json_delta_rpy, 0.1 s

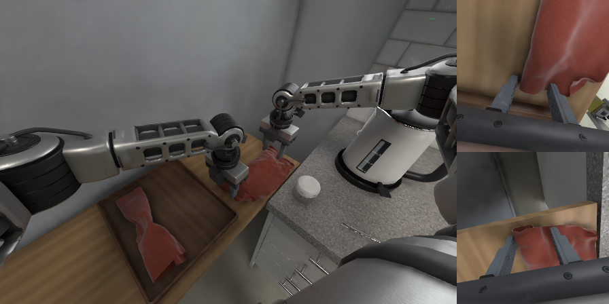R 458 -341 14, 0 0 -100, -92 -40 0, 54. L 377 -129 15, 1 0 -100, -92 -40 -1, 48. Base. Head -22 45. Camera 115 -31 442, 66 -27 -71, -37 -93 0

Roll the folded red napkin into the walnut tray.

{"right": {"grip": 0.46}, "left": {"position": {"x": -0.1, "y": 0.0, "z": -0.5}, "rotation": {"roll": 0.0, "pitch": 0.0, "yaw": 0.2}, "grip": 0.41}}
